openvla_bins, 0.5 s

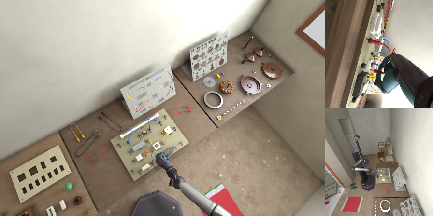R 4 315 1229, 10 -59 80, -98 -21 -4, 0, tips 17 35 106, 19 55 108, 7 45 63, -10 43 56, -22 42 51. Base. Camera 1323, 9 -40 -91

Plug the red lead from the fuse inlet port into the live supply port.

126 130 130 128 128 128 0 128 128 128 128 128 128 128 128 128 128 128 128 128 128 128 128 128 128
